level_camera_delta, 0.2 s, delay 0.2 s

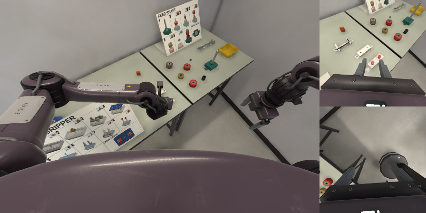R 416 531 244, 0 100 0, 1 0 -100, 110. L 16 561 360, 13 71 70, 98 0 -18, 37. Base. Camera 723, 0 88 48, 100 0 0

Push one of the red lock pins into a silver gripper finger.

R500500499500500500500 L502557496 B500500500
